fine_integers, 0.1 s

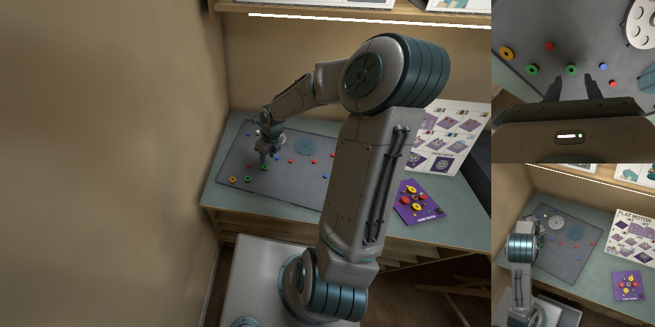R 482 160 80, 0 -1 -100, 80 -59 0, 44. Base. Camera -4 163 683, 59 11 -80, 18 -98 0
48182,15952,7976,28025,14136,-95,4397,0,0,0

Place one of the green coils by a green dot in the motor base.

48262,16912,5685,28049,14134,-23,4397,-7,-1,-3
